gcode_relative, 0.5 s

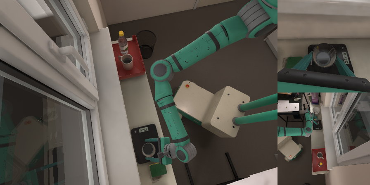R 149 676 781, 49 33 -81, 56 -83 0, 89. Camera 224 646 1686, 17 -26 -95, -85 -53 -1

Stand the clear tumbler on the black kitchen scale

G91 G1 X-22.4 Y-14.8 Z36.5 A0.0 B0.0 C0.0 S88.5
